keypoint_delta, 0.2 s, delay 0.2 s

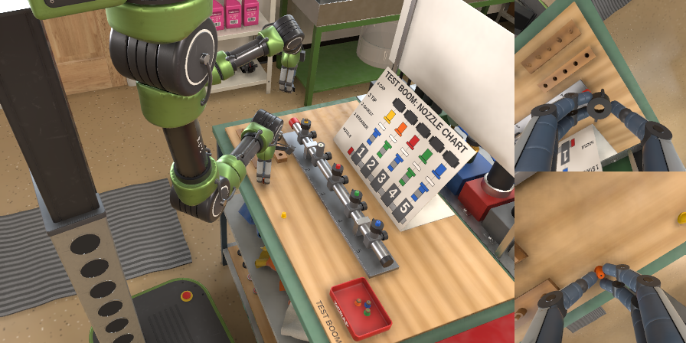R 51 1012 993, -1 99 -16, -8 -16 -98, 4, tips 0 -12 146, 12 12 147, -12 6 146. L 130 860 1270, 0 100 0, 32 0 95, 23, tips 0 21 145, 12 -19 146, -12 -19 146. Base. Camera 1904, 2 70 71, 100 -3 0

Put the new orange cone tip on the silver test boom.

R501480500499500495500502504t500505498i500494498m500499499 L500500500495500486505500514t500483494i500514495m500513495 B500500500
